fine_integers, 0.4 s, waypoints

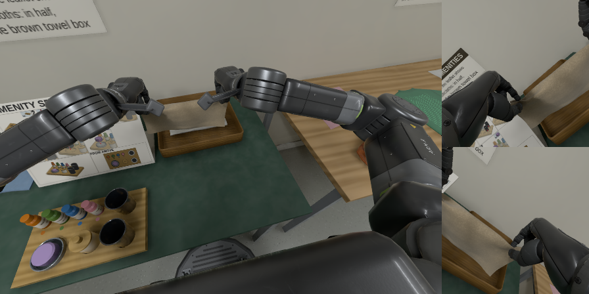R 490 -107 281, 42 6 -91, 90 14 42, 0, tips 15 37 124, 17 55 124, 6 45 63, -10 43 56, -22 42 51. L 492 109 280, 42 -6 -91, -90 14 -42, 0, tips 14 -34 124, 17 -53 124, 7 -45 63, -11 -43 56, -22 -42 51. Base. Head -12 52. Camera 74 -18 596, 59 -13 -80, -21 -98 0
49026,-10650,28055,18333,21397,4699,0,1457,3701,12412,1695,5481,12425,631,4526,6270,-1036,4318,5613,-2200,4171,5130,49163,10903,28023,-18326,21397,-4704,0,1439,-3442,12356,1733,-5314,12442,668,-4486,6283,-1058,-4270,5559,-2215,-4207,5104,0,0,0,-2096,9086

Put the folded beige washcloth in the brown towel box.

48979,-10586,28081,18328,21387,4681,0,1648,5082,11901,1864,4315,11953,627,4514,6321,-1023,4249,5583,-2138,4100,5219,49112,10967,28042,-18322,21403,-4731,49,1625,-4926,11857,1895,-4102,11934,663,-4468,6303,-982,-4246,5575,-2130,-4096,5227,171,-1046,-30,-2009,9004
